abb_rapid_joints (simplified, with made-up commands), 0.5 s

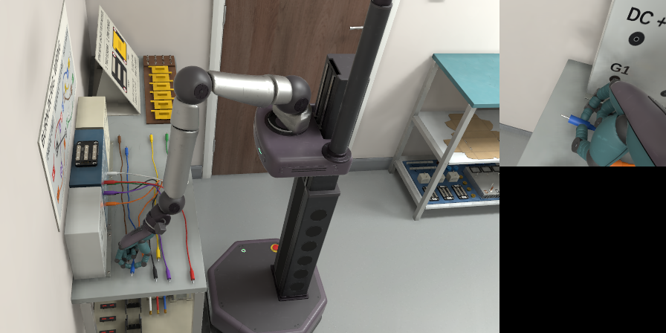R joints -20 71 13 94 15 -29 17, 551 308 25, 2 43 -90, 100 -8 -2, 0, tips 18 36 106, 18 57 108, 7 45 63, -10 41 57, -21 42 51. Torso joints 858. Base. Camera 495 1208 1295, -20 -70 -68, -98 17 11
MoveAbsJ [-19.6,70.9,12.6,93.8,15.2,-28.7,16.6], v10, fine, tool0;
g_MoveTo 0.0;
Set_thumb [18.0,36.1,105.8];
Set_index [18.4,57.2,107.8];
Set_middle [6.8,44.5,62.8];
Set_ring [-10.2,41.4,56.6];
Set_little [-21.4,41.7,51.1];
Set_torso [858.5];
Set_base [0.0,0.0,0.0];

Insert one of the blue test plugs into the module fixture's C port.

MoveAbsJ [-27.1,54.3,3.6,104.5,47.1,-23.8,16.8], v200, fine, tool0;
Set_thumb [17.9,42.9,102.9];
Set_index [19.6,50.2,103.8];
Set_middle [6.8,44.3,62.9];
Set_ring [-10.2,43.4,55.6];
Set_little [-21.2,42.2,50.3];
